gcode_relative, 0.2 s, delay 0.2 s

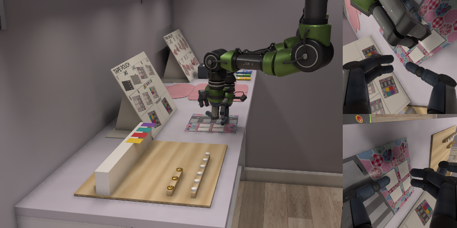R 415 24 23, -3 69 -73, -3 72 69, 38, tips 0 -27 129, 12 28 130, -12 28 131. L 464 70 81, 48 -48 -74, -52 52 -68, 22, tips 0 19 129, 12 -20 130, -12 -19 130. Base. Camera -81 1583 562, 40 -87 -29, -91 -41 -3

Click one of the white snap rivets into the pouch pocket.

T1 G91 G1 X0.0 Y0.0 Z0.0 A0.0 B0.0 C0.0 S50.9
T1 M100 (thumb) 0.0 -1.9 0.2
T2 G91 G1 X-11.8 Y29.4 Z1.1 A1.1 B2.0 C15.9 S21.6
T2 M100 (thumb) 0.0 0.6 1.2
T2 M100 (index) 0.0 1.6 -0.1
